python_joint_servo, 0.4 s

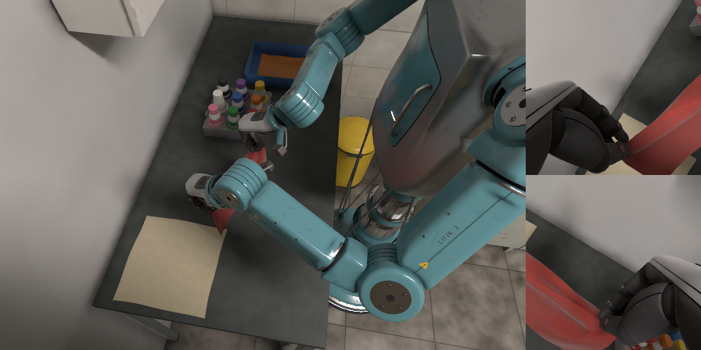R joints 49 -5 -76 83 7 -104 93, 430 52 211, 0 -2 -100, 92 -39 0, 0, tips 14 43 122, 19 50 125, 4 52 124. L joints 25 31 -25 99 34 -69 4, 505 229 212, 2 3 -100, -92 39 0, 0, tips 15 -39 123, 21 -52 125, 4 -49 123. Torso joints 483. Base. Camera 335 556 885, 8 -53 -84, -99 -14 0
right.servo_j([0.847, -0.088, -1.324, 1.442, 0.120, -1.822, 1.626])
right.gripper.move(0.000)
right.move_thumb(0.014, 0.043, 0.122)
right.move_index(0.019, 0.050, 0.125)
right.move_middle(0.004, 0.052, 0.124)
left.servo_j([0.442, 0.548, -0.444, 1.722, 0.600, -1.203, 0.070])
left.gripper.move(0.000)
left.move_thumb(0.015, -0.039, 0.123)
left.move_index(0.021, -0.052, 0.125)
left.move_middle(0.004, -0.049, 0.123)
torso.move(0.483)
base.move(0.000, 0.000, 0.000)

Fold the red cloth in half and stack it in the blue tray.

right.servo_j([0.929, -0.202, -1.472, 1.442, 0.285, -1.984, 1.905])
right.move_thumb(0.017, 0.058, 0.116)
right.move_index(0.019, 0.038, 0.119)
right.move_middle(0.005, 0.046, 0.122)
left.servo_j([0.363, 0.682, -0.382, 1.839, 0.776, -1.200, -0.037])
left.move_thumb(0.017, -0.058, 0.116)
left.move_index(0.020, -0.038, 0.119)
left.move_middle(0.004, -0.047, 0.122)
